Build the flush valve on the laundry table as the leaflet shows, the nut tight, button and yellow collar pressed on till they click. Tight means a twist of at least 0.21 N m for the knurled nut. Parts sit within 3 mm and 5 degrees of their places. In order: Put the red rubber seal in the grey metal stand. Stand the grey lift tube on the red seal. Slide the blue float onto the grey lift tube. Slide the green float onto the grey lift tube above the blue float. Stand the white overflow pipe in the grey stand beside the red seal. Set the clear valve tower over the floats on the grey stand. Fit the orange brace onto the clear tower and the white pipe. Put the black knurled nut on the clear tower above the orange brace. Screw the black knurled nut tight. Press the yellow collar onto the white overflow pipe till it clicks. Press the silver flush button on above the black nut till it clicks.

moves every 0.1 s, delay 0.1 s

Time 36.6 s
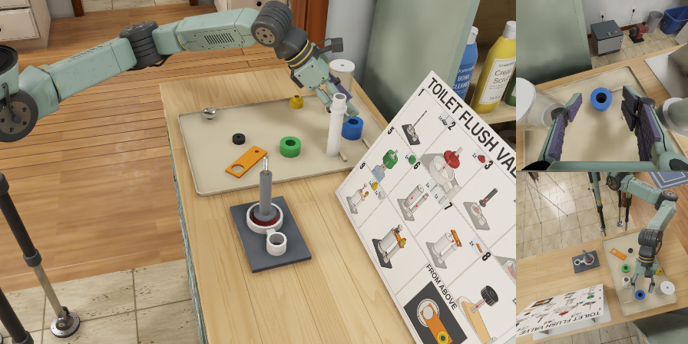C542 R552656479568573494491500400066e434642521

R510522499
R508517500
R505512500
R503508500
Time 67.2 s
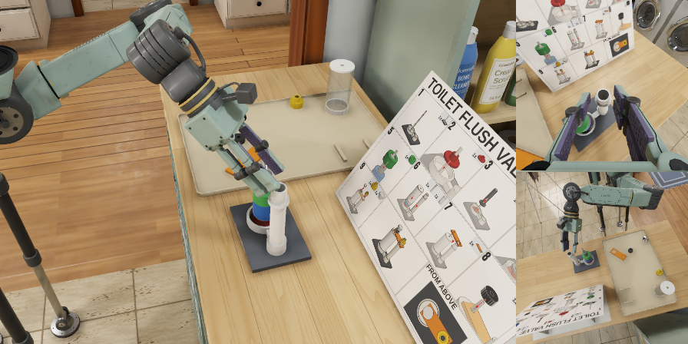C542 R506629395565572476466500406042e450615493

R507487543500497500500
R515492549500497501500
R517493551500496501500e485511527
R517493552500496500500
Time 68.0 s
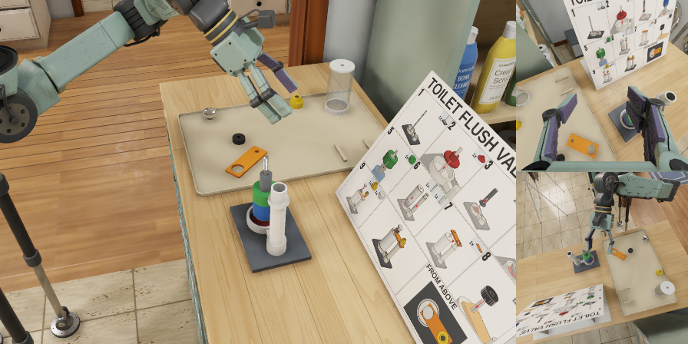C542 R515620435566573483475500403080e436620515

R517500551500496500500
R517502552500497499500
R517504553500496499500e488514514
R517506553500496500500
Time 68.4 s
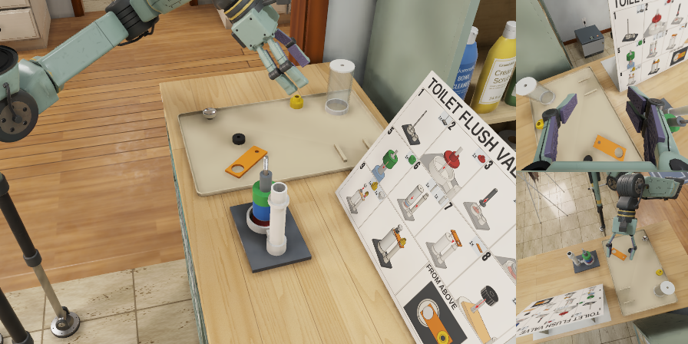C542 R523620457567573486479500402080e429624522

R517508552501496500500
R517509552501496500500
R517509550500496500500
R517510551500496499500
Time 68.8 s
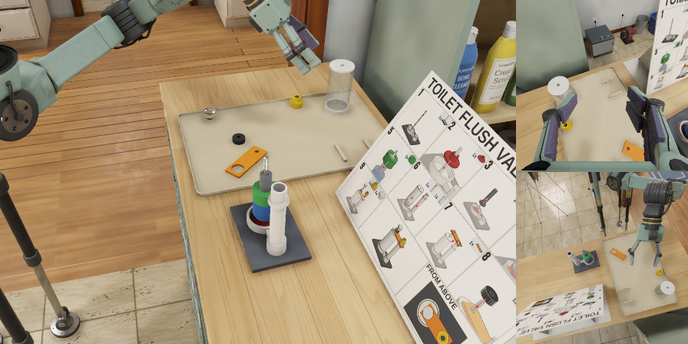C542 R530623480568573490485500401080e425629527

R517511550500496499500
R516514541
R515518530501498500500
R512519517501498500500
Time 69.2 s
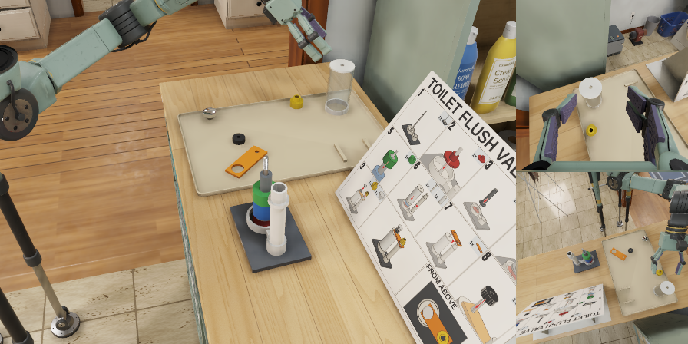C542 R537628501568573492489500401080e423632529

R509515506
R505509501
hold
R500501499
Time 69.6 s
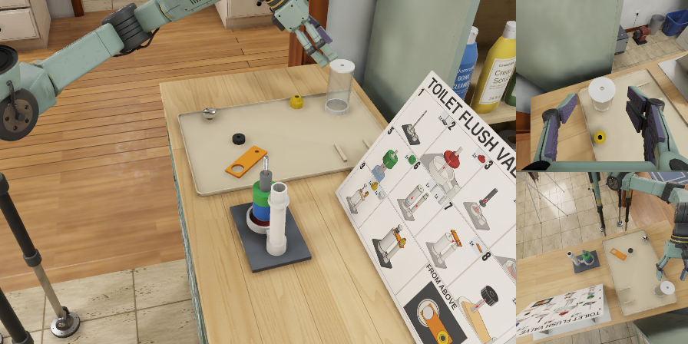C542 R542635506568573494491500400080e423635529

hold
hold
hold
R504508500
R509516499
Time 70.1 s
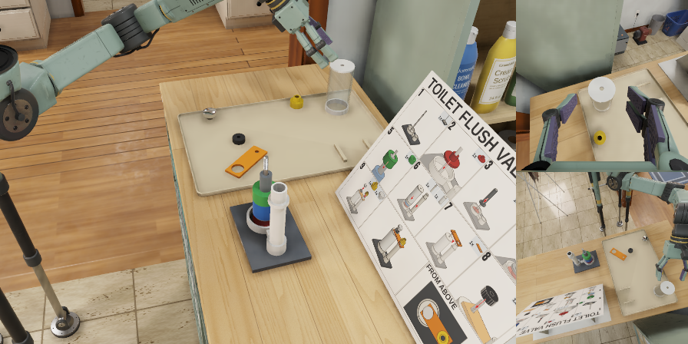C542 R542635506569573494491500400080e423635529

R514524499
R517525498500500501500
R516523498
R513520499
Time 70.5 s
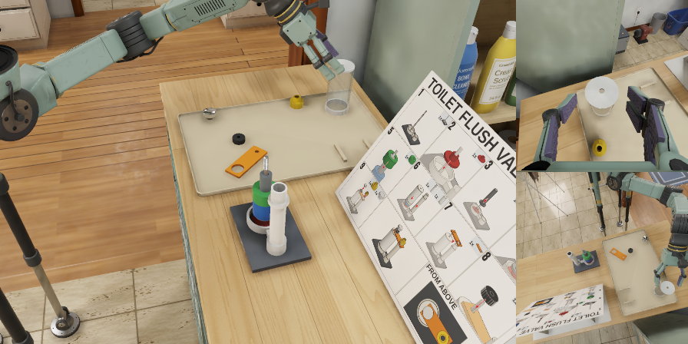C542 R547644505568573494491500400080e426639527

R509513500500499499500
R505508500
R503504499
hold
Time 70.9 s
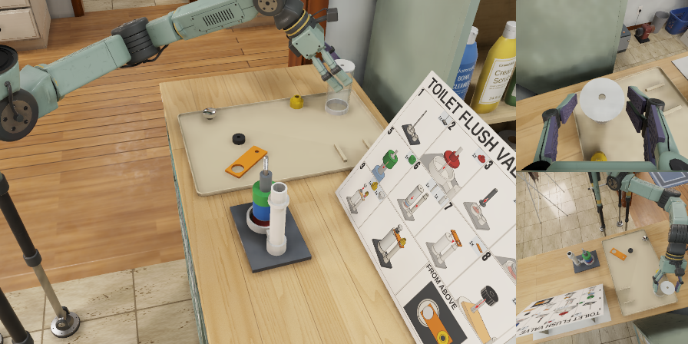C542 R551650505568573494492500400080e429642526

hold
R499499500500500500470
hold
hold
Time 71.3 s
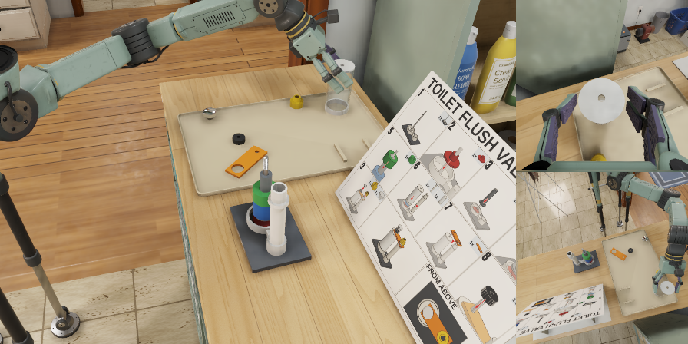C542 R552651505568573494492500400079e429642525

hold
hold
hold
hold
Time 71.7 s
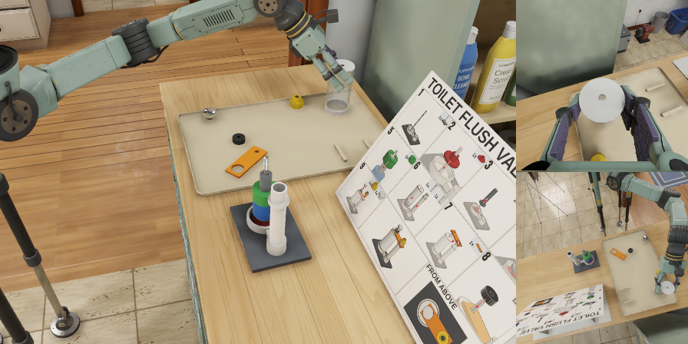C542 R552651505568573494492500400057e429642525

R500500500500500500493
hold
hold
R500500500500500500504
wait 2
R500490499e504499497
R498479496500501500500
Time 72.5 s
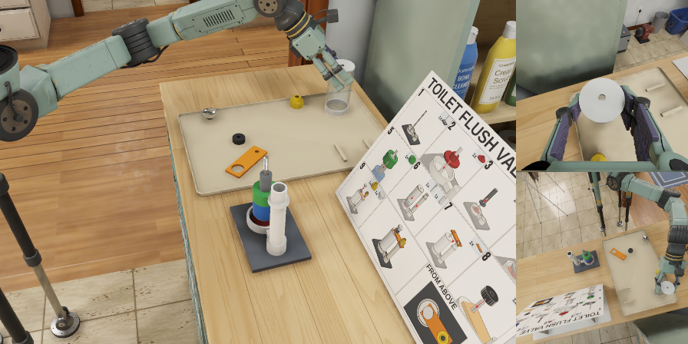C542 R551650505568573494492500400057e429642525

R493471484500503500500
R487470473500505500500
R482473462500507500500
R479477456500508500500
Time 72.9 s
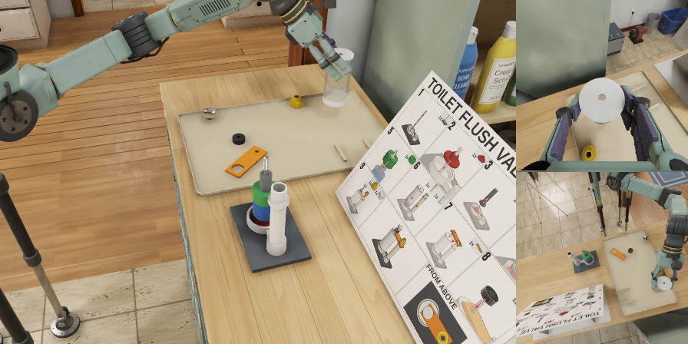C542 R548638496568573491486500401057e430638524

R478478453500509500500
R477479452500509501500
R478479453500509501500
R478479453499509500500
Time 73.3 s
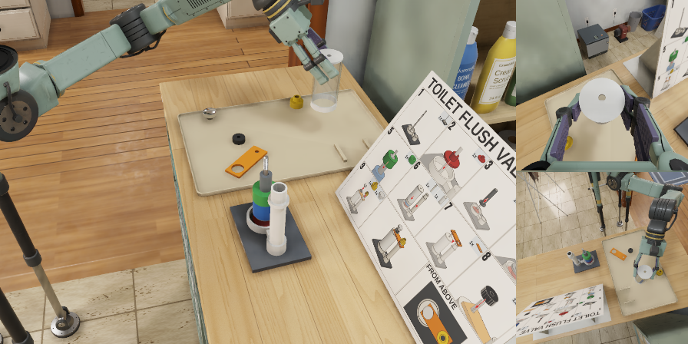C542 R538629476566573483474500403057e430633524

R478479452499509500500
R478479453500509500500
R478480453500509501500
R478479452500509501500
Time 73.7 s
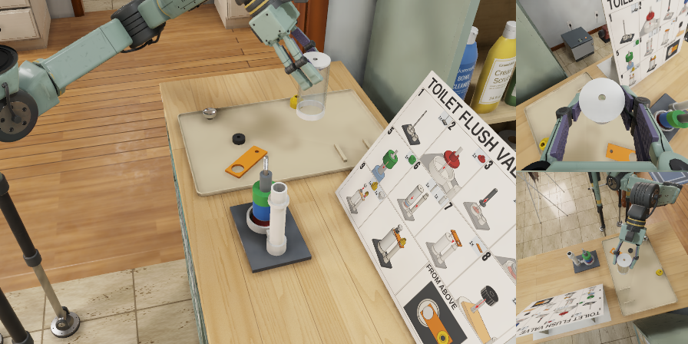C542 R528620455563573474461500408057e433628521

R479479454500509500500
R478478453499509500500e513488483
R477478452499509500500
R478480453500508500500
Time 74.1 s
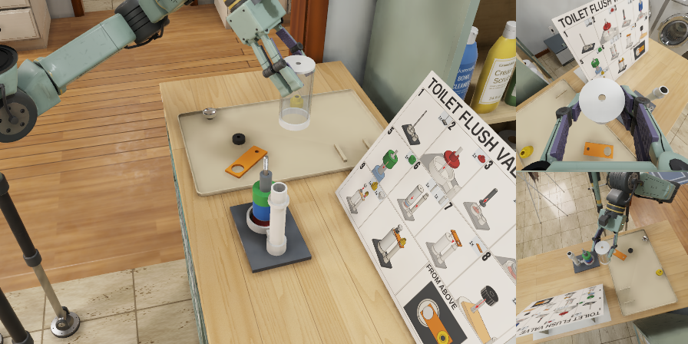C542 R519611435559573465450500414057e437621514

R478480454500509500500
R480481457500508500500
R483484463500507500500
R486490471499506500500
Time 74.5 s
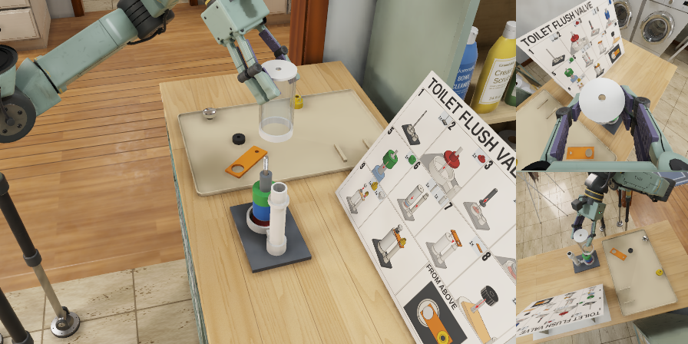C542 R509602415554573459440500420057e442614505

R492505482
R496519492500502500500
R499528497500501500500
R500531500e502522509
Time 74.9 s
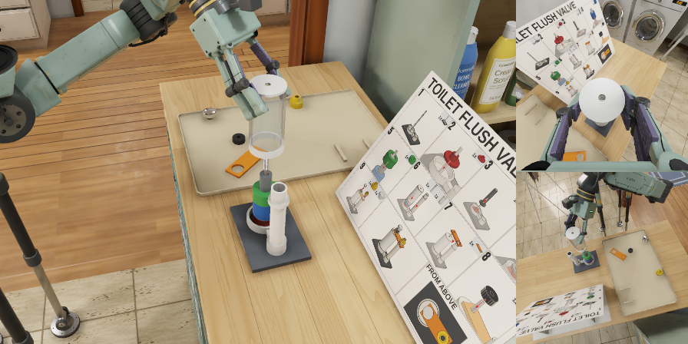C542 R506606409552573456436500423057e444613502

R500532500
R500532501
R500531501
R500531500
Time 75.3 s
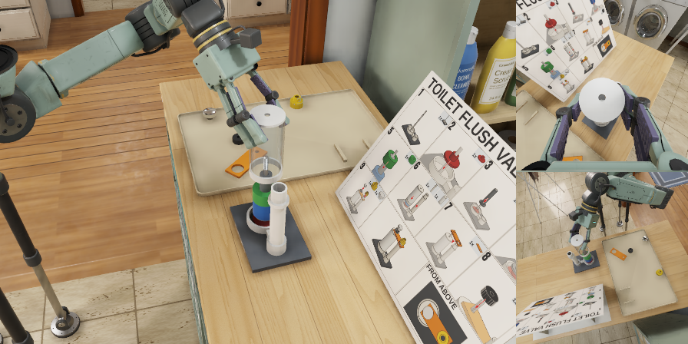C542 R506620409552573456436500423057e444622506

R500531500
R500530500
R500524500
R500516500
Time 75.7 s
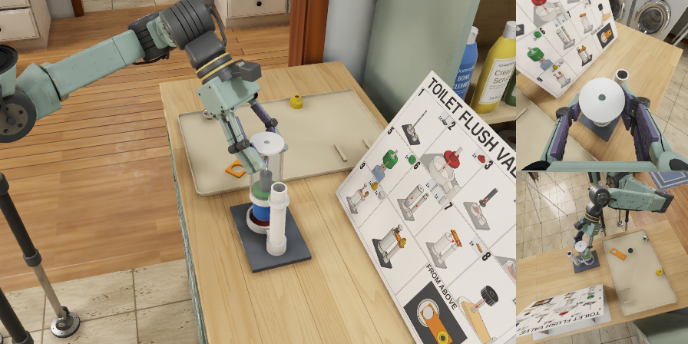C542 R506634409552573456436500423057e444630509

R500508500
R500503500
R500501500
hold
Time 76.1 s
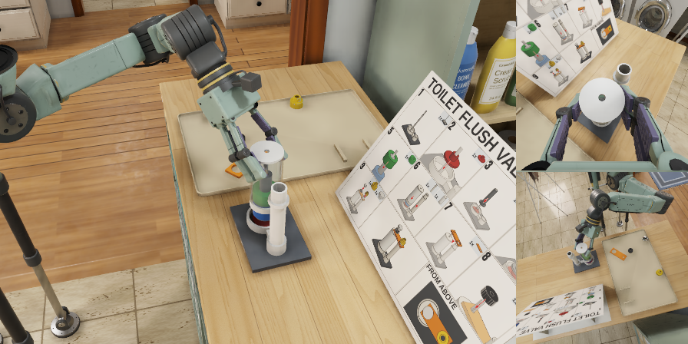C542 R507637408552573456436500423057e443632510

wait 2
R500500501
R499502501
R499503500500500499500
R500504500
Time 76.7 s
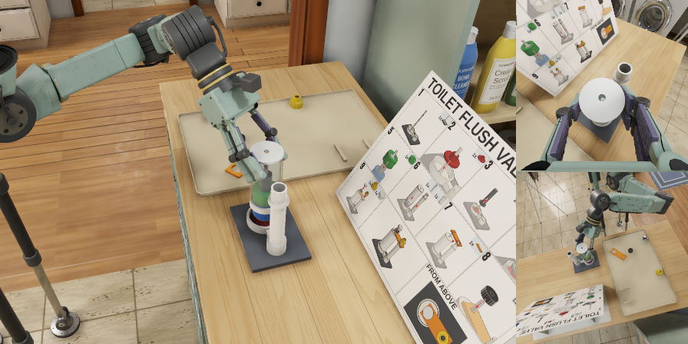C542 R506637409552573456436500423057e443633510

R500505500
R500505500
R500505500
R500505500
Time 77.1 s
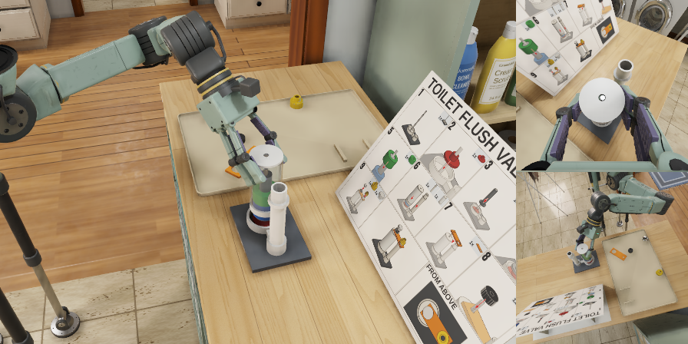C542 R506639409553573456436500423057e443634511

R499505500
R499505500
R500505500e501506499
R501504500
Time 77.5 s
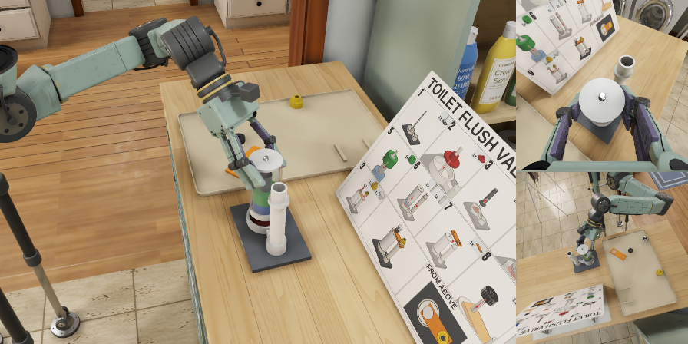C542 R506642409553573456436500423057e443635511

R500504500
R500504500
R500505500
R500505500
